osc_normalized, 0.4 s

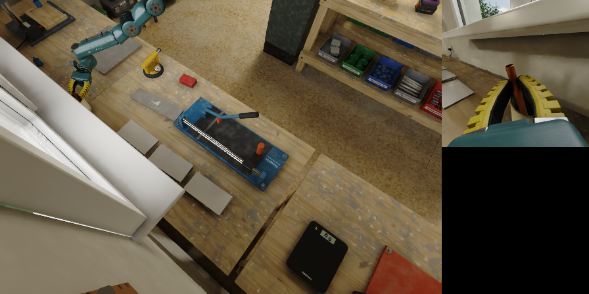R -94 -556 126, 62 -79 -3, -76 -60 24, 13. Base. Camera 896 -675 1030, -27 34 -90, 78 62 0

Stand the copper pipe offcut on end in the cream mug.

[0.000, 0.000, 0.000, 0.000, 0.000, 0.000, 0.32, 0.000, 0.000, 0.000]
